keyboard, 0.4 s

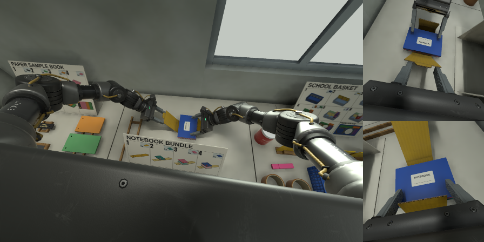R 69 781 387, -71 70 8, 11 0 99, 99. L -100 716 402, 70 71 -9, -12 0 -99, 50. Base. Head 9 62. Camera 823, 0 88 47, 100 0 0

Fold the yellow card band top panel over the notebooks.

L> d32 r12 s3
